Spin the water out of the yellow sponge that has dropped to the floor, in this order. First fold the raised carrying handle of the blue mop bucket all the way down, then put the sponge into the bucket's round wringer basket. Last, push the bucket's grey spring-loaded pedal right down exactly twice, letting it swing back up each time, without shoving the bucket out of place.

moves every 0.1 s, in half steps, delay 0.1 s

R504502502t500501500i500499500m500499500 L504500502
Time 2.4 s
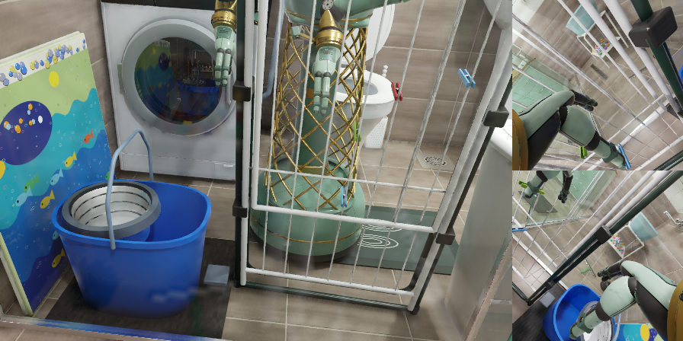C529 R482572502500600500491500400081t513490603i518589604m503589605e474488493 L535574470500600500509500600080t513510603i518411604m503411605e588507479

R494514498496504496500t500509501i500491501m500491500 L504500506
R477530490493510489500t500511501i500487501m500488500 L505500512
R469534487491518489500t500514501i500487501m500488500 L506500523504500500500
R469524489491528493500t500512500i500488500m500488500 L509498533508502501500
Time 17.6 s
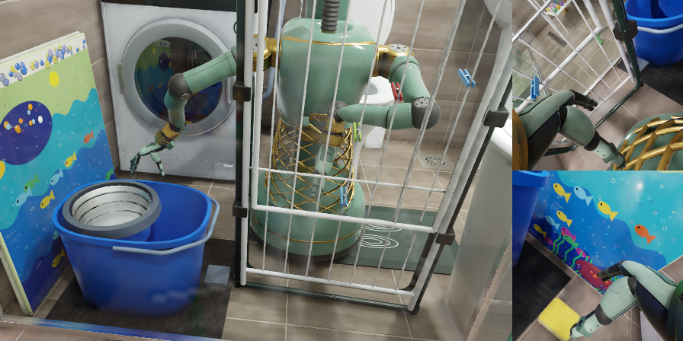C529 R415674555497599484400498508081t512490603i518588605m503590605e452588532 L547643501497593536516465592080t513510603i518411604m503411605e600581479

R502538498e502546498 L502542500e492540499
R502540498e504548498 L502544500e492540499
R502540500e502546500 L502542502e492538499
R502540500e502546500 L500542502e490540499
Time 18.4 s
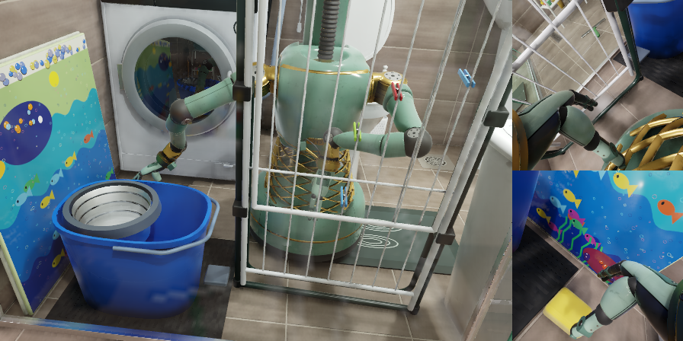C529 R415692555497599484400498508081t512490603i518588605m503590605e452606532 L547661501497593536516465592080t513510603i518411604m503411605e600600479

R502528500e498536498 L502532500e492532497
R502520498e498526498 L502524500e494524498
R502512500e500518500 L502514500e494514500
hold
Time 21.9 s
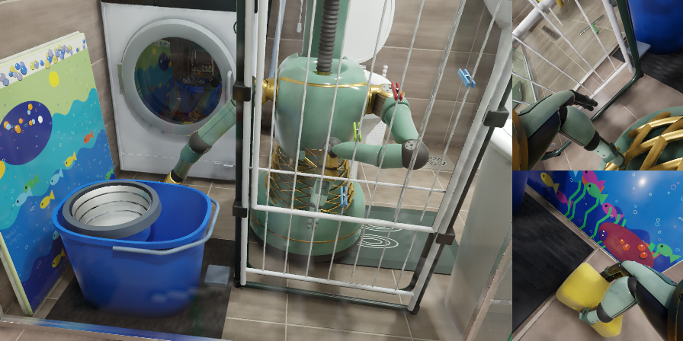C529 R414719555497599484400498509045t512510605i518567606m504567606e463634540 L547667501497593536516465592080t513510603i518411604m503411605e600608479

R500476496500496502500t500504500
R497452492500490504500
R493432481499482508500i500496499m500498499
R490418473499474510500t501509499i500493499m500496499
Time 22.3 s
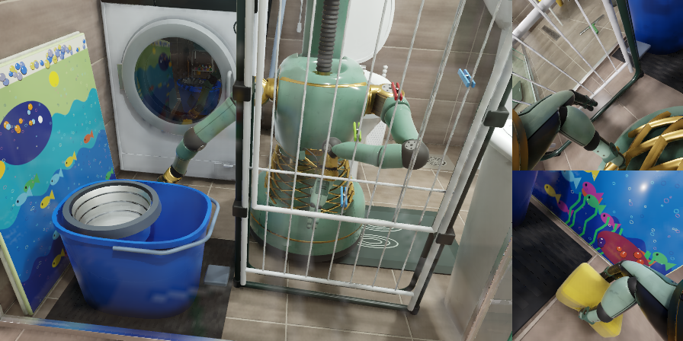C529 R413712553495599484400496504043t512510605i518566606m504566606e460630536 L547667500497593536516465592080t513510603i518411604m503411605e600608479

R486410469497470512500t501514498i500490498m500494498
R485408465495468514500t501514498i500490499m500494499
R487406463493466513500m500494499e479440486
R487406463493468511500t500506499e485446485
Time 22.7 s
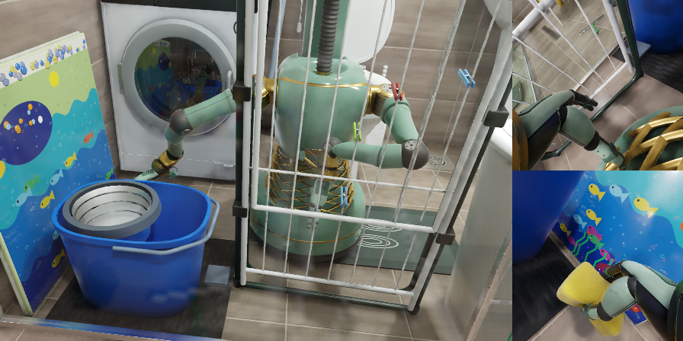C529 R410692546490598480403486481030t513518604i518559605m504561605e451614531 L547667501497593536516465592080t513510603i518411604m503411605e600608479

R487406463493468509500t500504500i500496500m500496500e494456475
R489406463493468507500t500502500i500497500e503470466
R491406459494470506500t500502500
R492408455494470502500
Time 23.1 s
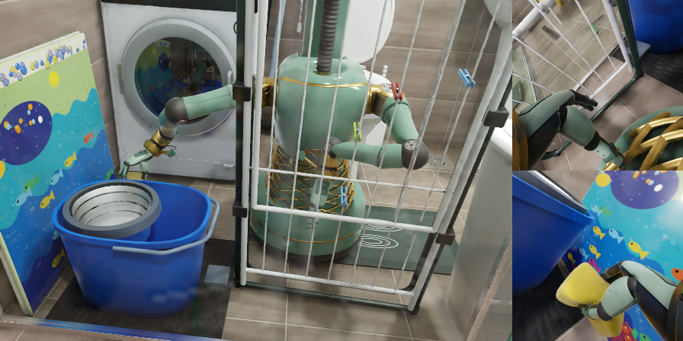C529 R407669537490596473412479458030t513516604i518559605m504559605e450601522 L547667501497593536516465592080t513510603i518411604m503411605e600608479

R494410451494470500500t500503500i500498500m500498500
R496414446496470498500t500503500
R499422434498472494500t500503500
R500432424501472492500
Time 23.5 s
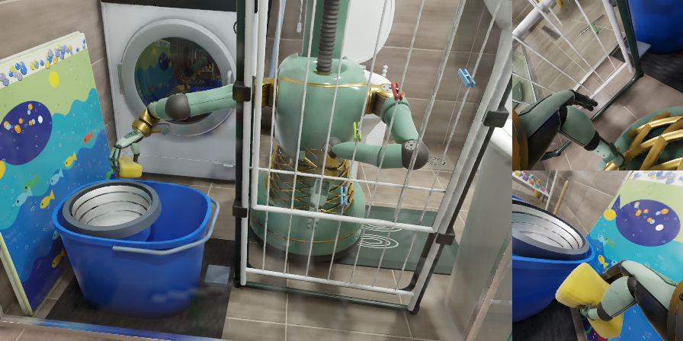C529 R406652527498595470421480442031t512515605i518559606m504559605e452597517 L547667500497593536516465592080t513510603i518411604m503411605e600608479

R503444414505474490500
R505458406507476491500
R506474400509478491500
R506488398513478493500
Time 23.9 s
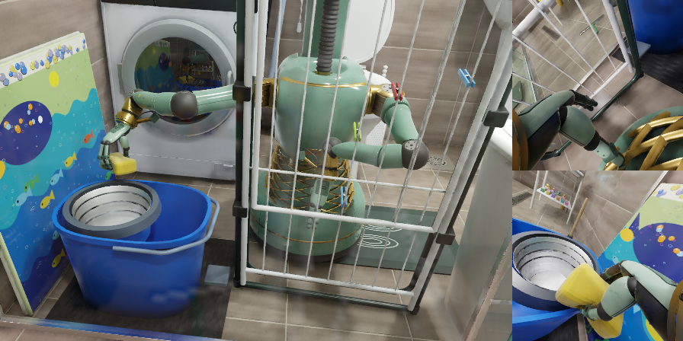C529 R406641508511596476432489427031t512515605i518559606m504559605e458592507 L547667500497593536516465592080t513510603i518411604m503411605e600608479

R508498400512482495500
R510506404512484495500t500503500e515518483
R508512420510486495500
R509512441508492499500
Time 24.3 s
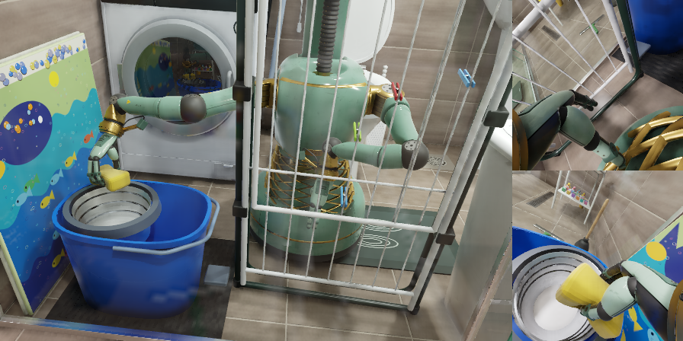C529 R408641486519598488443501418031t512515605i518559606m504559605e463592501 L547667500497593536516465592080t513510603i518411604m503411605e600608479

R507508468504496500500
hold
hold
hold
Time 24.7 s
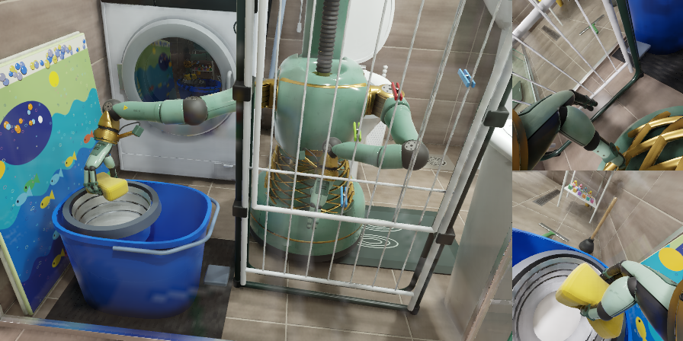C529 R408642480519598492445504416031t512515605i518559606m504559605e464593500 L547667500497593536516465592080t513510603i518411604m503411605e600608479

R506528498
R510560495502502500500
R512578495506504498500
R512584495506504498500
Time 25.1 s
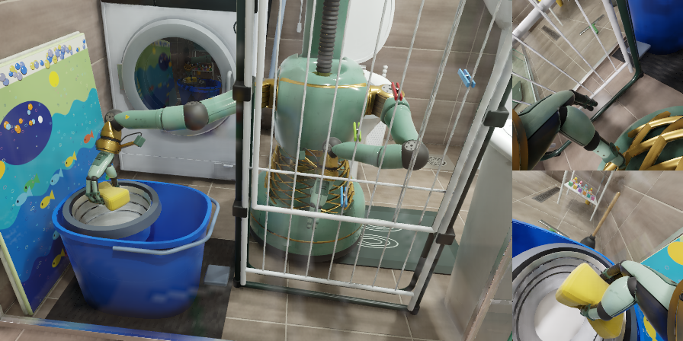C529 R409654479520598493444506417031t512515605i518559606m504559605e465599500 L547667500497593536516465592080t513510603i518411604m503411605e600608479

R512586495506504500500
R512584495506502500500
R512572497504502500500
R512556497502502500500
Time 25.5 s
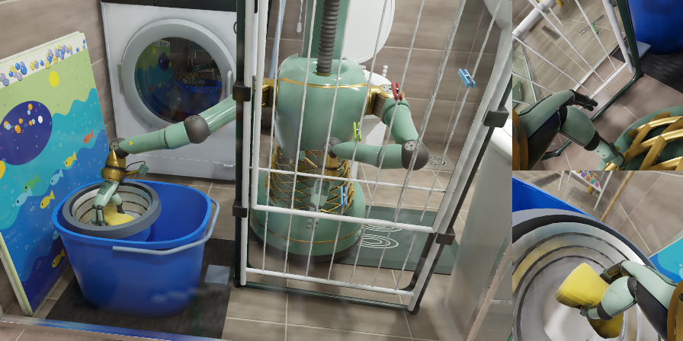C529 R411670478520598497443509419031t512515605i518559606m504559605e465606501 L547667500497593536516465592080t513510603i518411604m503411605e600608479

R512544497
R510536501
R508520503t500498500i500504500m500504500
Rt500490500i500514501m500514501
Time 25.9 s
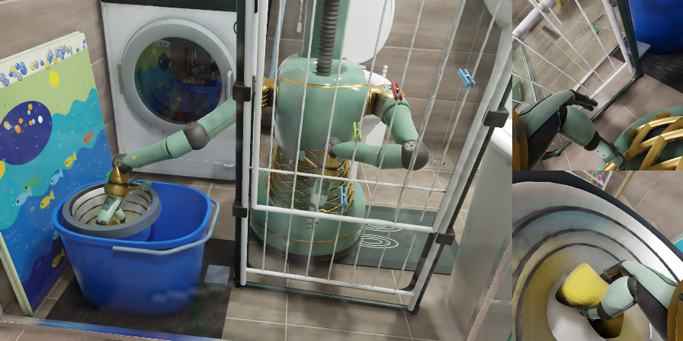C529 R412680477520598497442510419031t512515605i518559606m504559605e464613505 L547667500497593536516465592080t513510603i518411604m503411605e600608479

Rt500484500i500520500m500520500
Rt501485499i500517499m500517499
Rt501491499m500510499
Rt500497499
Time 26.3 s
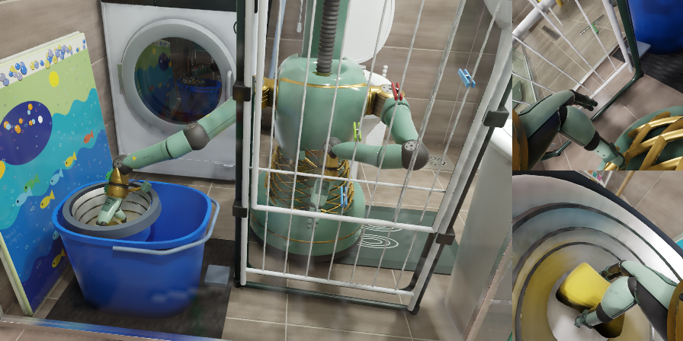C529 R412680477520598497442510419069t513498605i518580606m504579605e464613505 L547667500497593536516465592080t513510603i518411604m503411605e600608479

hold
hold
R504470506
R499442508496498502500
R497424510494496502500e496474494
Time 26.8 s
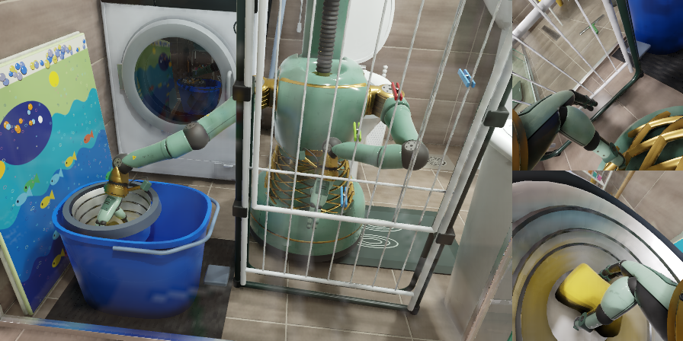C529 R411678477520598497442510419070t513498604i518581605m503581605e465611504 L547667500497593536516465592080t513510603i518411604m503411605e600608479

R495412512494496502500e494470496
R495408512494496502500
R499408516494496500500t500505500i500496500m500496500
R511416533498498500500t500506500i500495500m500495500
